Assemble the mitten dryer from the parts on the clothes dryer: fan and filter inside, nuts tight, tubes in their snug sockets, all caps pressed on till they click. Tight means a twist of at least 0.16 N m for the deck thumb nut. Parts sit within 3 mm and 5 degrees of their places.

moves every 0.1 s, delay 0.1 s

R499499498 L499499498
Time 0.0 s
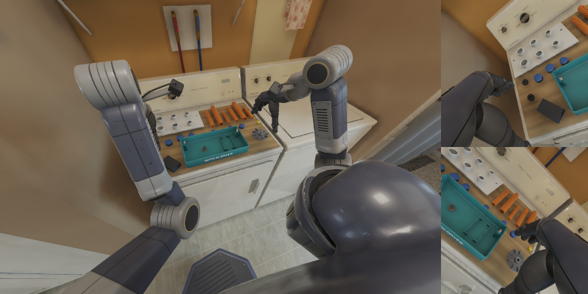C549 R536585352500600500455500589096t515488623i521606624m504606625r487607622l472604602e583599309 L445582330500600500545500411096t515512623i521394624m504394625r487393622l472396602e470599275 E473548

L499500498
R500500499
R500500499e499500496 L500500499e500499497
Re499499493 Le500498495
Re499499492 Le500498494
Re498499491 Le500498493
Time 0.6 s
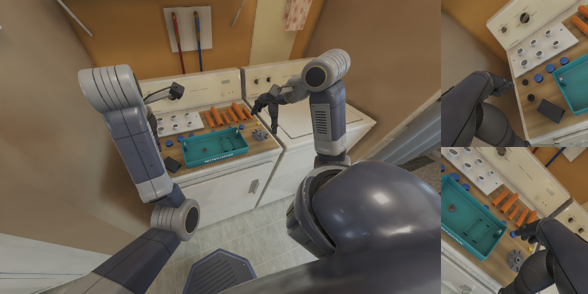C549 R536588352500600500455500589096t515488623i521606624m504606625r487607622l472604602e583601307 L445585330500600500545500411096t515512623i521394624m504394625r487393622l472396602e470601273 E473548

Re497499490 Le499497492
R499500498e497498489 Le499496491
Re497498487 Le499496490
Re496497486 Le499495489
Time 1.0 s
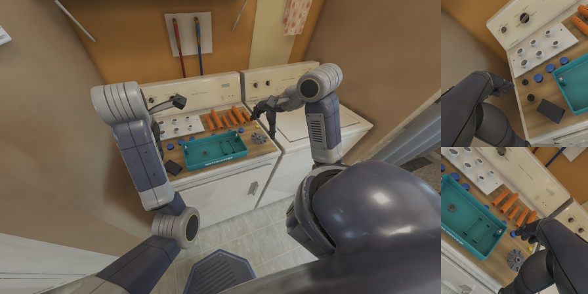C549 R536595352500600500455500589096t515488623i521606624m504606625r487607622l472604602e582607302 L445592330500600500545500411096t515512623i521394624m504394625r487393622l472396602e470606269 E473548

Re495496485 Le499495488
Re495496485 L500500498e498494487
Re494495485 Le498494487
Re494495485 Le498493488
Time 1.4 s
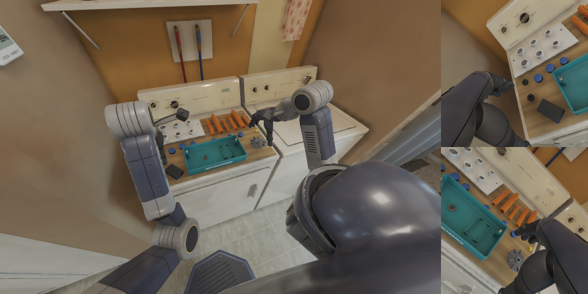C549 R536604352500600500455500589096t515488623i521606624m504606625r487607622l472604602e580614296 L445602330500600500545500411096t515512623i521394624m504394625r487393622l472396602e469613264 E473548

Re493495485 Le498493488
Re493494485 Le497492488
Re492493485 Le497491488
Re492493485 Le497491488
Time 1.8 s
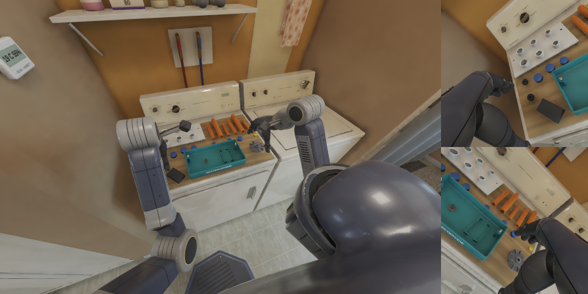C549 R536613352500600500455500589096t515488623i521606624m504606625r487607622l472604602e576620289 L445610330500600500545500411096t515512623i521394624m504394625r487393622l472396602e468618258 E473548

Re493494488 L499499498e497492490
R500498498e494495491 L499499498e498494493
Re495495493 Le498495494
hold
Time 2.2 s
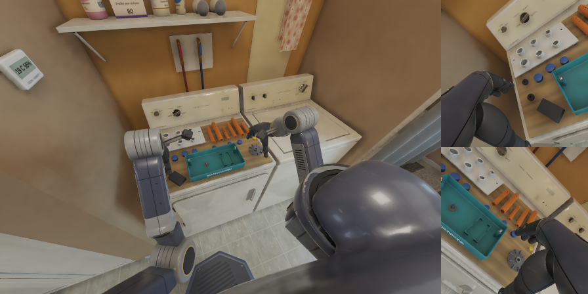C549 R536619352500600500455500589096t515488623i521606624m504606625r487607622l472604602e574625284 L445617330500600500545500411096t515512623i521394624m504394625r487393622l472396602e467622255 E473548

Re498497497 Le499497498
hold
hold
hold
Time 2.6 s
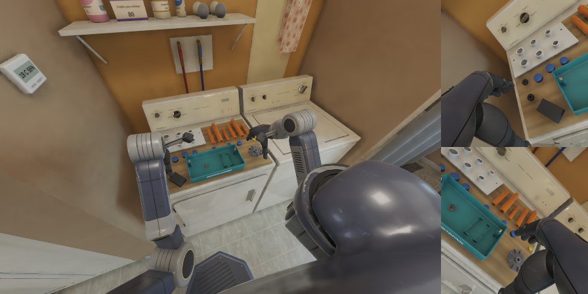C549 R536621352500600500455500589096t515488623i521606624m504606625r487607622l472604602e573626283 L445619330500600500545500411096t515512623i521394624m504394625r487393622l472396602e466623254 E473548

hold
B501499499
B507493497
B516484492
B526475488
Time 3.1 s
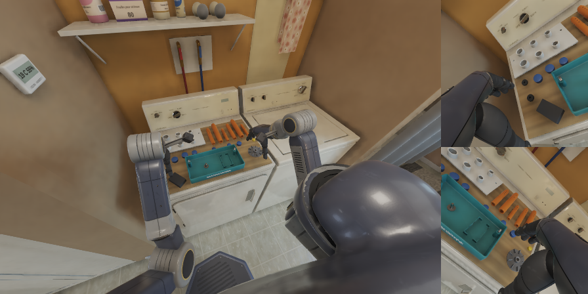C549 R536621353500600500455500589096t515488623i521606624m504606625r487607622l472604602e575626287 L446619331500600500545500411096t515512623i521394624m504394625r487393622l472396602e468623258 E473548

B533467484
B539461482
L502500503 B542458480
B543457479
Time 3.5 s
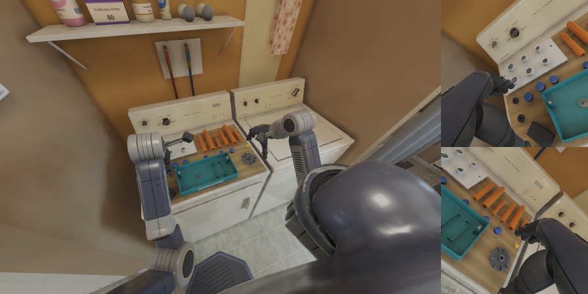C549 R536621352500600500455500589096t515488623i521606624m504606625r487607622l472604602e575626286 L445619330500600500545500411096t515512623i521394624m504394625r487393622l472396602e468623258 E473548

B542458479
B539461481
B533466484
B527473487
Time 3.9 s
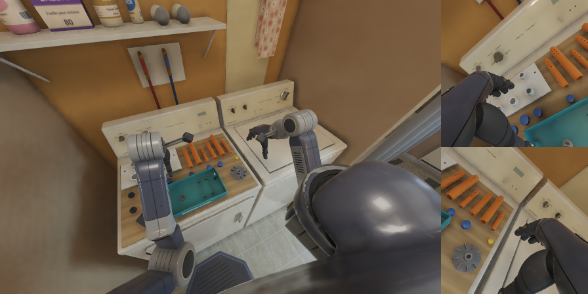C549 R536621351500600500455500589096t515488623i521606624m504606625r487607622l472604602e574626284 L445619329500600499545500411096t515512623i521394624m504394625r487393622l472396602e467623255 E473548

B519482490
B510491495
R497497495
hold
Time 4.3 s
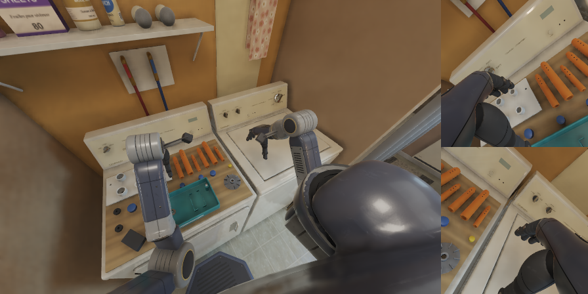C549 R535621350500600499455500589096t515488623i521606624m504606625r487607622l472604602e572626281 L445619329500600499545500411096t515512623i521394624m504394625r487393622l472396602e466623251 E473548

hold
hold
hold
hold
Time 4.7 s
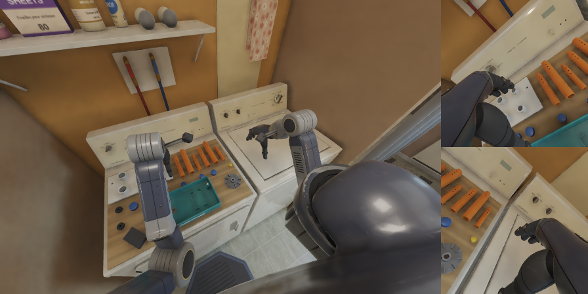C549 R536621352500600500455500589096t515488623i521606624m504606625r487607622l472604602e574626284 L445619330500600500545500411096t515512623i521394624m504394625r487393622l472396602e467623255 E473548

hold
hold
hold
hold
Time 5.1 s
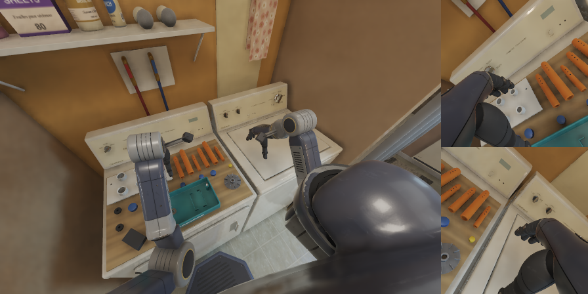C549 R536621352500600500455500589096t515488623i521606624m504606625r487607622l472604602e573626283 L445619330500600500545500411096t515512623i521394624m504394625r487393622l472396602e466623254 E473548

E510503
E535509
E566517
E588522
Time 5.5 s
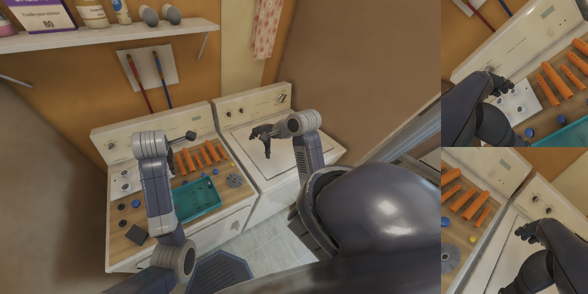C550 R546621349500600500462500593096t515488623i521606624m504606625r487607622l472604602e577625277 L454618334500600500538500407096t515512623i521394624m504394625r487393622l472396602e469622256 E478549

E590522
E569517
hold
hold
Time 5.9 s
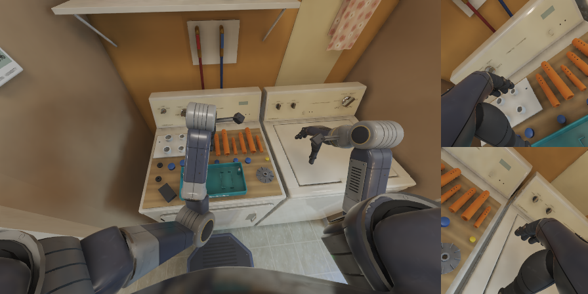C555 R584619325500600500497500600096t515488623i521606624m504606625r487607622l472604602e590624247 L493616343500600500503500400096t515512623i521394624m504394625r487393622l472396602e481620265 E498554

hold
hold
hold
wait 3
L498498500
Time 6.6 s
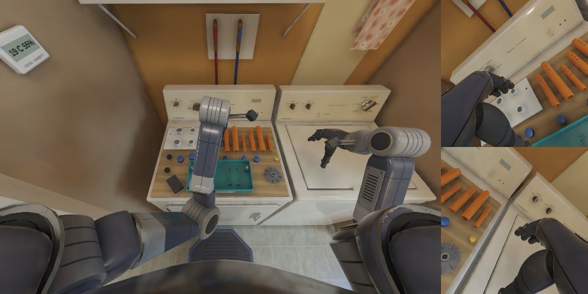C556 R588618322500600500500500600096t515488623i521606624m504606625r487607622l472604602e590623244 L497616344500600500500500400096t515512623i521394624m504394625r487393622l472396602e482620266 E500555

L497496502501500500500
L496495504502501499500e496500506
L495493505503501499500e492501508
L493491506504501499500e492500509
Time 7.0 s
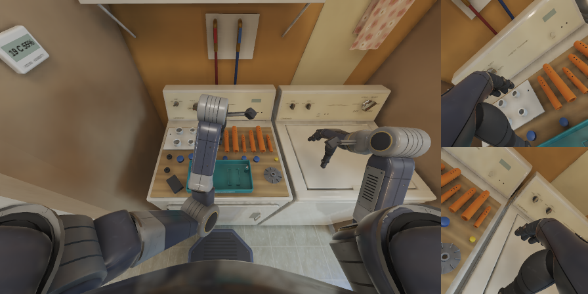C556 R588619322500600500500500600096t515488623i521606624m504606625r487607622l472604602e590623244 L496614346500600502499502400096t515512623i521394624m504394625r487393622l472396602e480620268 E500555

L492489508504501499500e491500511
L491488509504502500500e489500513
L489487510505502500500e486500514
L488486510506503500500e484500515
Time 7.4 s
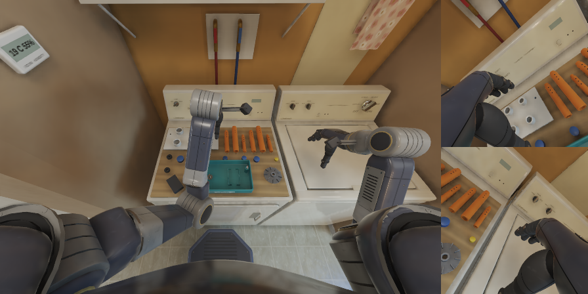C556 R588619322500600500500500600096t515488623i521606624m504606625r487607622l472604602e590623244 L492609350501600509497509400096t515512623i521394624m504394625r487393622l472396602e475620274 E500555

L486485510506503500500e482500515
L485485510506503501500e479500516
L484486510506504501500e476500515
L483488509506504502500e474500514
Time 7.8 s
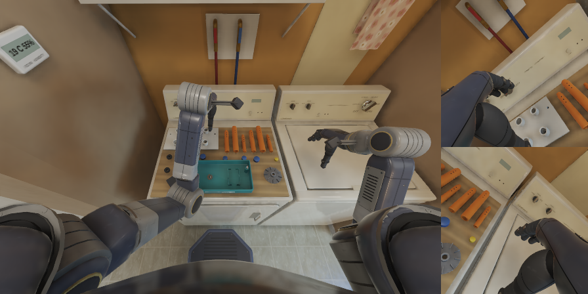C556 R588619322500600500500500600096t515488623i521606624m504606625r487607622l472604602e590623244 L487603356500598518491518402096t515512623i521394624m504394625r487393622l472396602e466620280 E500555

L482489507506504503500e471500513
L481491506505505504500e469500512
L480494504504506504500e467499510
L479497502503506505500e465499508
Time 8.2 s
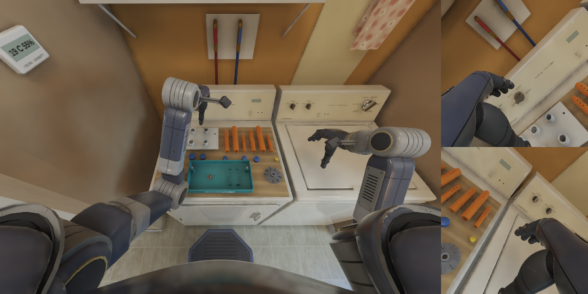C556 R588618322500600500500500600096t515488623i521606624m504606625r487607622l472604602e590623244 L479599359496597526482525405096t515512623i521394624m504394625r487393622l472396602e453620285 E500555

L478500500502505505500e464499505
L478504498501506505500e463498502
L478508496499506506500e462498499
L477511493498506506500e462498496
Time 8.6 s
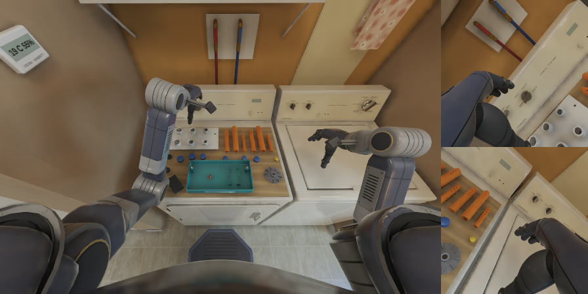C556 R588618322500600500500500600096t515488623i521606624m504606625r487607622l472604602e591623244 L469601359490596527472524407096t515512623i521394624m504394625r487393622l472396602e436619286 E500555

L475513492497506505500e462498492
L472515491496505504500e463497489
L470515491496504503500e464497486
L469515490496503502500e466498483
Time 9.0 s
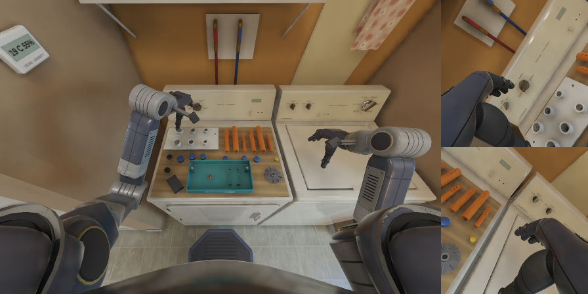C556 R588618322500600500500500600096t515488623i521606624m504606625r487607622l472604602e591623244 L458607356485596523463517409096t515512623i521394624m504394625r487393622l472396602e420619281 E500555

L468515489496502501500e469498481
L469515487495502501500e471497479
L472515485495503500500e474497477
L474515483495502499500e476498475
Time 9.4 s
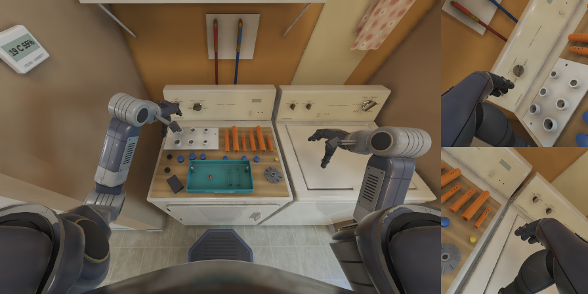C556 R588618322500600500500500600096t515488623i521606624m504606625r487607622l472604602e591623244 L444614350485597518459510409096t515512623i521394624m504394625r487393622l472396602e407618271 E500555

L476515482495501498500e479498475
L478514481495502498500e482498475
L480514480495501498500e484497475
L483513481495501497500e486497476
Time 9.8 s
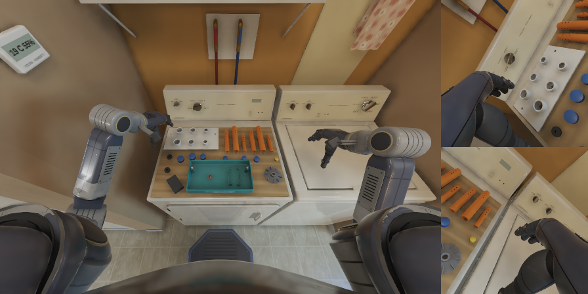C556 R588618322500600500500500600096t515488623i521606624m504606625r487607622l472604602e591623244 L435621342488599511458504409096t515512623i521394624m504394625r487393622l472396602e399618259 E500555

L485512482495501496500e489498477
L487511482496500496500e491498478
L490509483497500496500e493498479
L492508484497500497500e495498482
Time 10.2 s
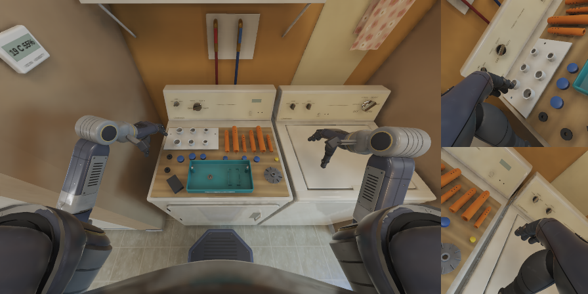C556 R588618322500600500500500600096t515488623i521606624m504606625r487607622l472604602e591623244 L429626335494600505457502410096t515512623i521394624m504394625r487393622l472396602e395617249 E500555

L493507485497500497500e496498484
L495506487498500497500e497499486
L496504489498500497500e498499489
L497503491498499498500e498499492
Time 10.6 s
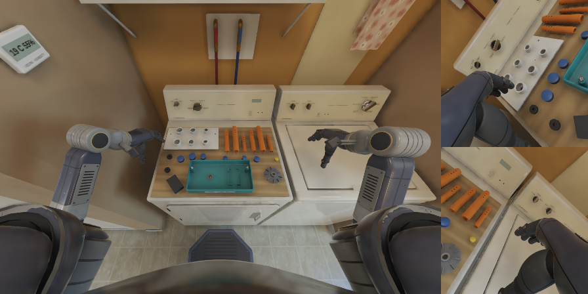C556 R588618322500600500500500600096t515488623i521606624m504606625r487607622l472604602e591623244 L427629329498600501457500410096t515512623i521394624m504394625r487393622l472396602e394617242 E500555

L497502493499499498500e499499494
L498501496e499499496
hold
L500500498
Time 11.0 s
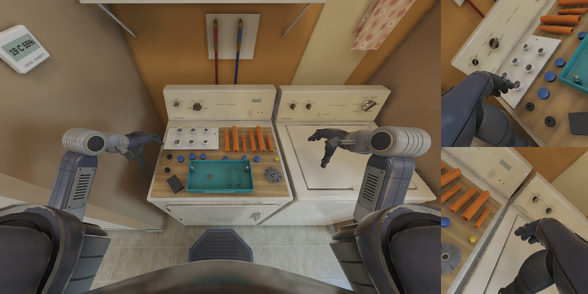C556 R588618322500600500500500600096t515488623i521606624m504606625r487607622l472604602e591623244 L426630327500600500458500409096t515512623i521394624m504394625r487393622l472396602e394616240 E500555

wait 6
L500499498
hold
hold
hold
hold
Li501500500r500508501l500501501
Li502500500m501500500r500538496l502520507
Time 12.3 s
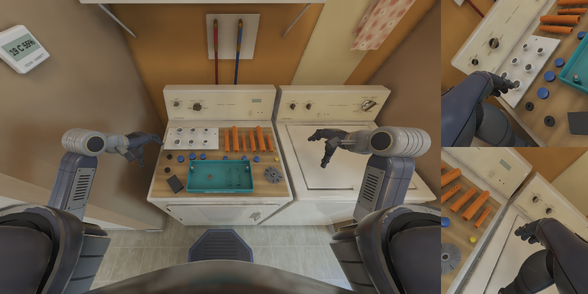C556 R588618322500600500500500600096t515488623i521606624m504606625r487607622l472604602e591623244 L426630327500600500458500409096t515512623i521394624m504394625r487393622l472396602e394616240 E500555

Li502500500m502500500r502562471l505552498
Lr502552451l507561471
Lr503524452l505539452
Lr501504474l502512465
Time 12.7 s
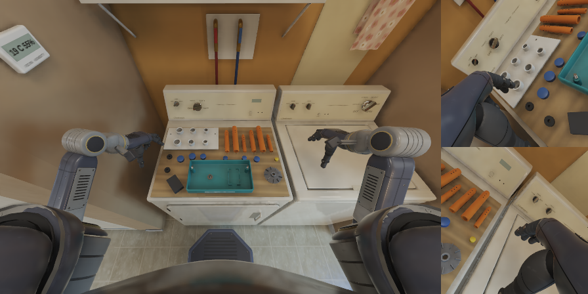C556 R588618322500600500500500600096t515488623i521606624m504606625r487607622l472604602e591623244 L426630327500600500458500409096t515512623i523394624m506394625r490459583l478458587e394616240 E500555

Ll500500484
Lr500500498l500499495
Lr500500499
Ri501500500r500492501l500499501
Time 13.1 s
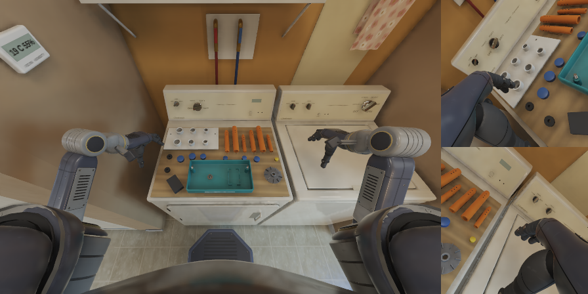C556 R588618322500600500500500600096t515488623i521606624m504606625r487607622l472604602e591623244 L426630327500600500458500409096t515512623i523394624m506394625r490460567l478461561e394616240 E500555

Ri502500500m501500500r500462496l502480507
Rm502500500r502438471l505448498
Ri502500500m502500500r502448450l507439471
Rr503476452l505461452
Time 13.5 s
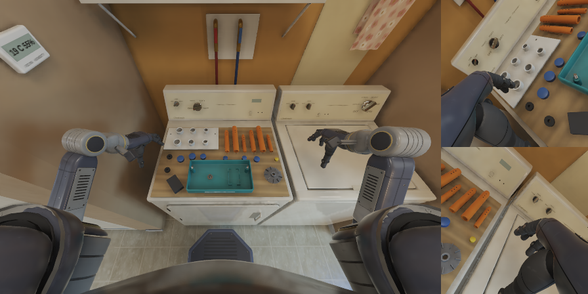C556 R588618322500600500500500600096t515488623i523605624m505606625r488551604l475563606e591623244 L426630327500600500458500409096t515512623i523394624m506394625r490460566l478461560e394616240 E500555

Rl502488465
Rl500500484
Rl500501495
R499501499500499500500t500508501i500489501m500492500 L501500498500503500500t500495501i500507501m500505500
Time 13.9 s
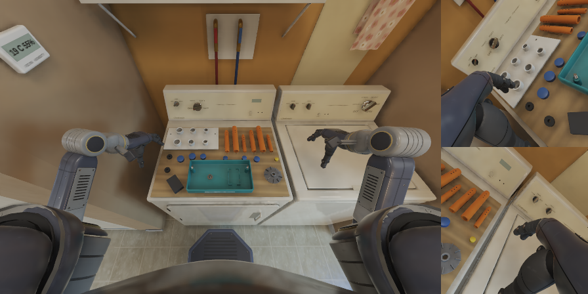C556 R588618322500600500500500600096t515488623i524605624m506606625r490540567l478538562e591623244 L426630327500600500458500409096t515512623i523394624m506394625r490460566l478461560e394616240 E500555

R497505499500496500500t500512501i500485501m500488500 L502500497500508500500
R492511500500492500500t500513501i500487500m500488500 L504499495500516500500t500495501m500505500
R488517500500488500500t500512500i500489500m500488500 L506499492500526500500t500495501m500501500
R485521500500485500500t500513500i500488500m500488500 L507500491500532500500t500491502i500503501m500503501r500500498l501500498
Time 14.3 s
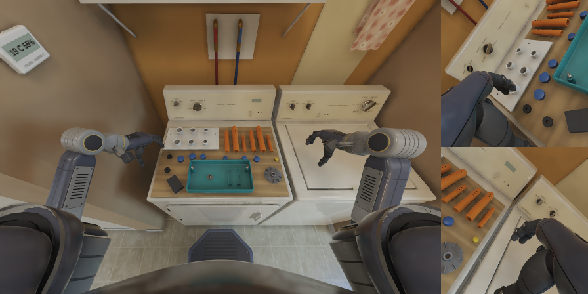C556 R586622323500600500491500600076t515501624i524590625m506593625r490540567l478539560e587625243 L428630326500600500442500419091t515507624i523402625m506399625r490460566l478461560e392614241 E500555

R484523500501484500500t500512500i500488500m500488500 L508500490500535500500t500499500i501500500m500502500r500499500l501500500
R483524501501483500500t500512500i500488500m500488500 L509499490500536500500r500500501
R483524501500483500500t500510500i500490500m500488500 L509499490500536500500r500500501
R484524500500483500500t500509500i500495500m500490500 L509502490499536500500i500499500e491485523
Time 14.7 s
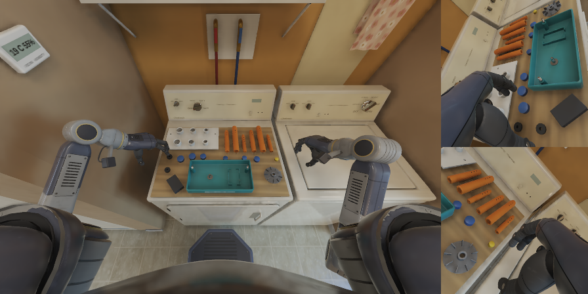C556 R578632324500600500467500594045t515516624i524574626m506578625r490540567l478539560e581629240 L432630322500600500408500460087t515504625i524402625m506401625r490460566l479461560e388609248 E500555

R484524500500483500500t500502500i500497500m500495500 L509507490499536500500t500501500e494487523
R484524500500484500500t500503500m500497500 L509518490500537500500e499493522
R484524500500483500500t500501500i500498500 L509531490500537500500e504498520
R484524500500483501500t501509498i499495499m500495498r500501498l501500498 L510541489500536500500e507502519
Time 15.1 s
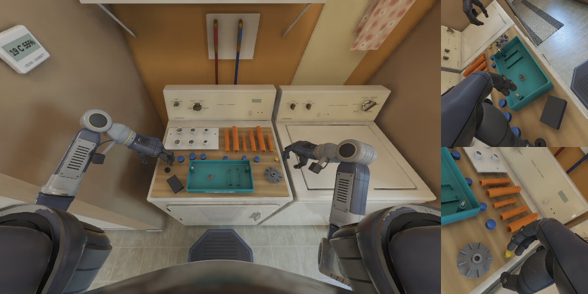C556 R571644324500600500444500583033t515522624i524570626m506570625r490540567l478539560e577631239 L436636318500600500401500515089t515505624i524401625m506401625r490460566l479461560e387605258 E500555

R485524501500485501500t500503500i500499500m500499500r500500499l501500499 L510547489500536500500e509503520
R487524500501488500500t500500501i500501500m500501500 L509547490500535500500e511503521
R492524499501491500500t499497501r500500501l500500501 L508542491500532500500e511502520
R496524499500495500500 L506532493501524500500e509501516
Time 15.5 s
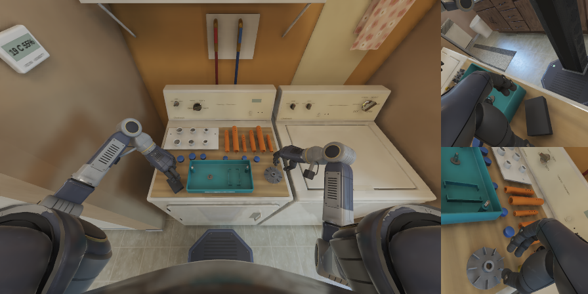C556 R565655324500600500427500569029t515525625i524568625m506569625r490540565l479539559e574632239 L440656313500600499423500564089t515505625i524401626m506401625r490460566l479461560e391607266 E500555

R499524499i500501500 L504519495501515500500
R500522499 L502509497500507500500
R500520498 L500503498500502500500
R500515498e496501497
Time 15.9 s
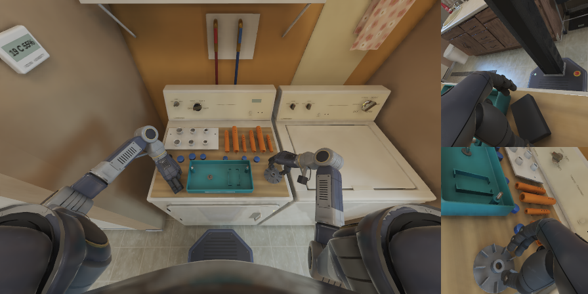C556 R564665325500600500425500566030t515524625i524569625m506569625r490540566l479539560e570633237 L441664312500600500437500578089t515505625i524401626m506401625r490460566l479461560e393607269 E500555

R500508499
hold
R500500499
hold
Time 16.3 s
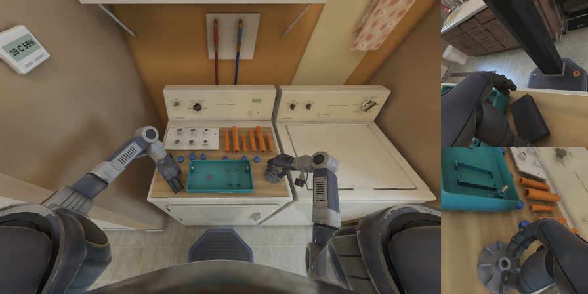C556 R564668325500600500425500567030t515524625i524569625m506569625r490540566l479539560e570633237 L441664312500600500437500578089t515505625i524401626m506401625r490460566l479461560e393607268 E500555

hold
hold
hold
R500499498
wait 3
R501500499500499500500
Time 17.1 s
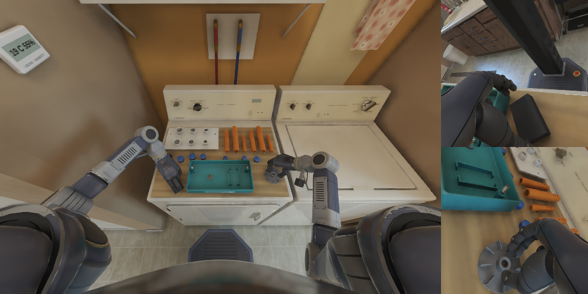C556 R564668324500600500425500567030t515524625i524569625m506569625r490540566l479539560e569633237 L441664312500600500437500578089t515505625i524401626m506401625r490460566l479461560e393607269 E500555

R501500499500498500500
R501501499500497500500
R501504499500497500500
R501505499500498500500
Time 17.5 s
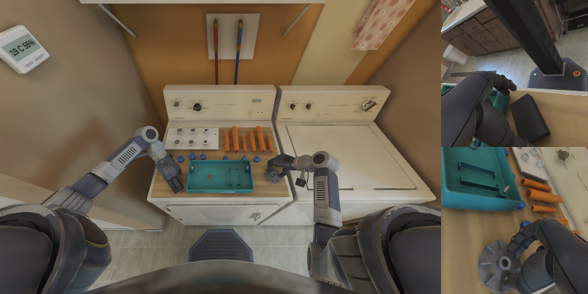C556 R565669324500600500423500564030t515524625i524569625m506569625r490540566l479539560e571633237 L441664312500600500437500578089t515505625i524401626m506401625r490460566l479461560e393607269 E500555

R500505499
R500505499
R500505499
R500505499
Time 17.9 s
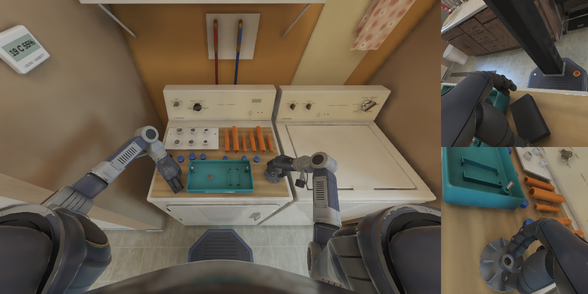C556 R565672324500600500422500563030t515524625i524569625m506569625r490540566l479539560e571633237 L441664312500600500437500578089t515505625i524401626m506401625r490460566l479461560e393607268 E500555

R500505499
R500505499
R500505499
R500505499
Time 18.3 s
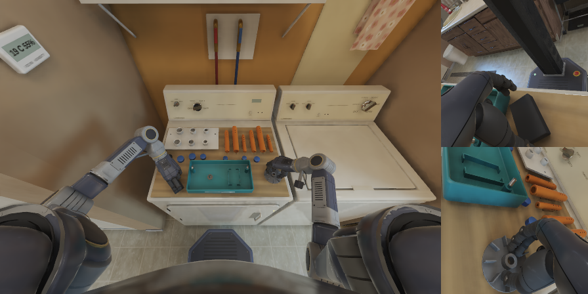C556 R565674325500600500423500563030t515524625i524569625m506569625r490540566l479539560e570633237 L441664312500600500437500578089t515505625i524401626m506401625r490460566l479461560e393607269 E500555

R500505498
R500499499
hold
Rt501500500
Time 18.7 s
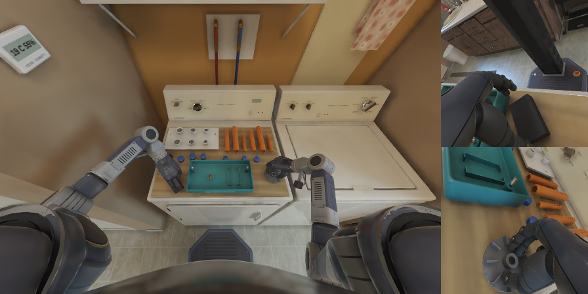C556 R565674325500600499423500563030t514524625i524569625m506569625r490540566l479539560e570633238 L441664312500600500437500578089t515505625i524401626m506401625r490460566l479461560e393607269 E500555

R501500499
hold
hold
R500500498
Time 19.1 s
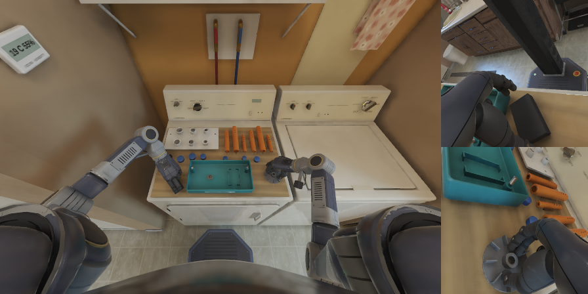C556 R565674325500600500423500563030t515524624i524569625m506569625r490540566l479539560e570633237 L441664312500600500437500578089t515505625i524401626m506401625r490460566l479461560e393607269 E500555

R500502498501499500500
R500504498
R500500499500500500500
hold
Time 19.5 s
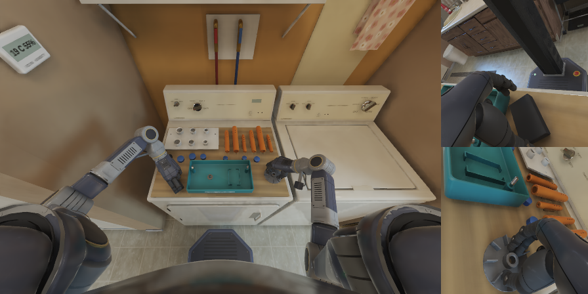C556 R565674325500600500422500563030t515524624i524569625m506569625r490540566l479539560e570633237 L441664312500600500437500578089t515505625i524401626m506401625r490460566l479461560e393607269 E500555

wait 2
Rt499500500
hold
Rt499502500i500498500m500498500
R500499499t500505500i500495500m500496500
Rm500496500
